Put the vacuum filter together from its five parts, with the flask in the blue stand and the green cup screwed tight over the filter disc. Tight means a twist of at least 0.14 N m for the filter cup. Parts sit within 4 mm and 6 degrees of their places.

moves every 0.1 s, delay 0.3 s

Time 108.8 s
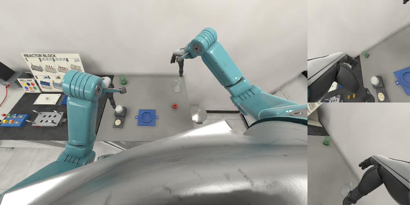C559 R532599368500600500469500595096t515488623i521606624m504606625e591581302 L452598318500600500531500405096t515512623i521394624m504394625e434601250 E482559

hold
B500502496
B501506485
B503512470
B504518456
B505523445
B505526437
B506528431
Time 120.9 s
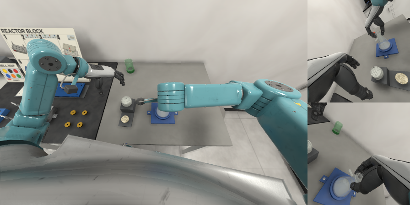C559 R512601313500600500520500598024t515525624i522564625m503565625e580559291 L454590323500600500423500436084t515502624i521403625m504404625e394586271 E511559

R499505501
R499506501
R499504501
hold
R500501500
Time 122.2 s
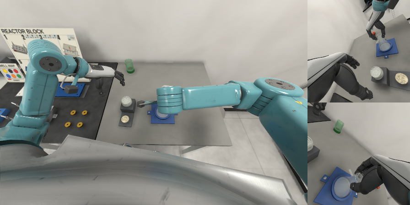C559 R512605313500600500519500598027t515524624i522565626m504565626e581559291 L454590323500600500423500436084t515502624i521403625m504404625e394586271 E511559

R500481500500501500500t500492500i500510500m500510500e499486505
R504471501500503500500t500488500i500514500m500514500e501470509
R521476509500503500500t500484500i499517500m500517500e519462503
R540488517500503500500i499513500m500513500e539471491
R552502521t500494500e549487480
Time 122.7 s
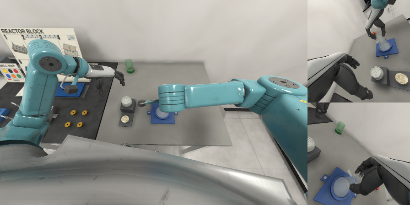C559 R512600313500600500517500598040t515518624i522573625m504573626e581552293 L454590323500600500423500436084t515502624i521403625m504404625e394586271 E511559

R555512521i500503500e550498473
R557516522e548507467
R558517523e543506465
R558517523
R555518522
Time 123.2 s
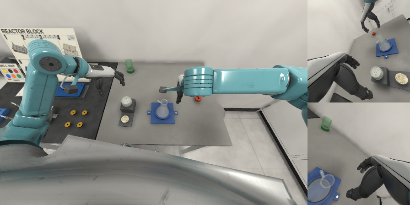C559 R535598323500600500521500598069t515504624i521589626m504589625e605546282 L454590323500600500423500436084t515502624i521403625m504404625e394586271 E511559

R547524519
R538530515
R522531508
R507527502
R499517500e497506502
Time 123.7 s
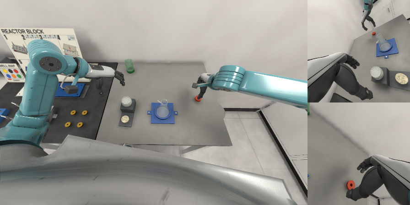C559 R563609334500600500521500598069t515504624i521589626m504589625e618549268 L454590323500600500423500436084t515502624i521403625m504404625e394586271 E511559

R499509500
hold
hold
hold
R499509500t500507500i500495500m501494500
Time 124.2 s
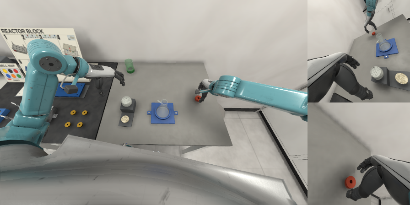C559 R567619336500600500521500598069t515504624i521589626m504589625e618552267 L454590323500600500423500436084t515502624i521403625m504404625e394586271 E511559

R499518500t500512500i500489500m501489500
R500520500t500513500i500489500m500488500
R500516500t500511500i500489500m500488500
R499509499t500510500i500488500m500488500
R500503500t500509500i500489500m500494500
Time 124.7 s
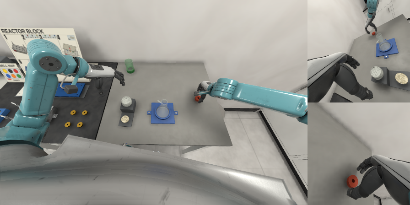C559 R567624336500600500521500598053t515513624i521581626m504581626e617555267 L454590323500600500423500436084t515502624i521403625m504404625e394586271 E511559

Rt500508500i500494500m500494500
Rt500503499i500497499m500497499
Rt501514496i499490497m500494498
Rt502525492i499484495m500491496
Rt502527491i499483494m500491496
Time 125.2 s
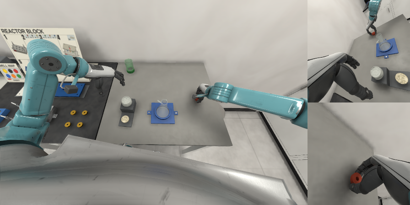C559 R567627336500600500521500598032t515522625i521569626m504569626e616556267 L454590323500600500423500436084t515502624i521403625m504404625e394586271 E511559

Rt502528491i499481494m501488496
R499497500
R498484498
R494468496e504484502
R477461492e499483509
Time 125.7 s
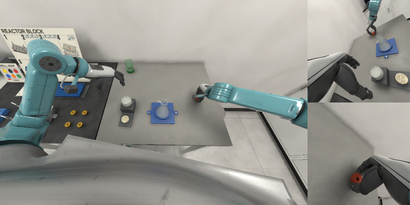C559 R567627336500600500521500598029t516524624i520567625m504568625e616556267 L454590323500600500423500436084t515502624i521403625m504404625e394586271 E511559

R461462487t501527492i500483495m500490497e489488518
R451464482e481492524
R448465479t501525492i500484495e475493528
R447467477t502524493e469493531
R447469476t502523494i499485496m501490497e463493532
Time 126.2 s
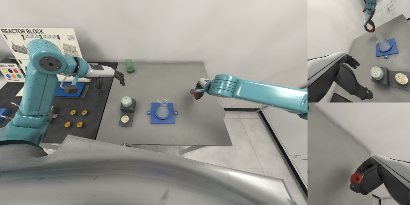C559 R555610331500600500521500598029t515523624i521567625m504568626e613550274 L454590323500600500423500436084t515502624i521403625m504404625e394586271 E511559

R447468477i499486496m501491497e457492531
R448469479t502522494e453483530
R451477480t502522494m500491497e452471527
R457488482t502521494i499487496e455466521
R473505489t502522494e470478512
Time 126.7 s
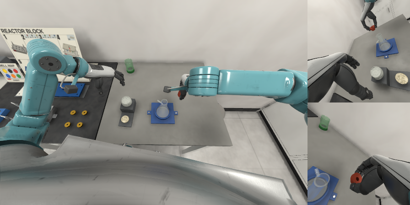C559 R527593319500600500521500598030t515523624i522567625m504568626e593544290 L454590323500600500423500436084t515502624i521403625m504404625e394586271 E511559

R490519497i499486496e488497504
R500517500
R501508501
R500503500
hold
